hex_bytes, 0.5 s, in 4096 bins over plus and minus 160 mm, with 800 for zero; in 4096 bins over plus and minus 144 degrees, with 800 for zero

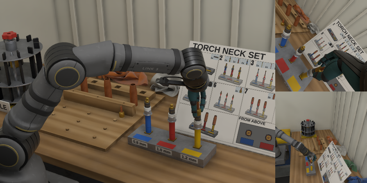R 138 641 1147, -1 100 -2, 37 2 93, 24, tips 13 21 105, 18 58 106, 4 58 105. Base. Camera 792, -2 45 89, 100 5 0

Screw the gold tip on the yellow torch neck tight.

7F47F87FE8028006FFB36800800800800800800800800800800800800
